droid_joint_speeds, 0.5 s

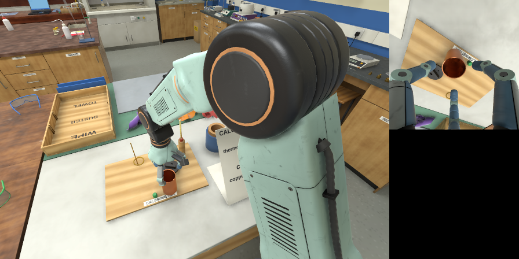R joints -15 19 111 -2 46 -74, 434 119 136, 0 0 -100, 0 100 0, 79, tips 0 -48 147, 41 24 146, -41 24 147. Torso joints 321. Base. Camera 44 177 679, 68 -29 -67, -40 -92 0

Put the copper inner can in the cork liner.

[0.00, 0.10, 0.05, 0.00, -0.15, 0.01, 0.44, 0.000, 0.000, 0.000, 0.000, 0.000, 0.000, 0.000, 0.000, 0.000, 0.000, 0.000, 0.000, 0.000]
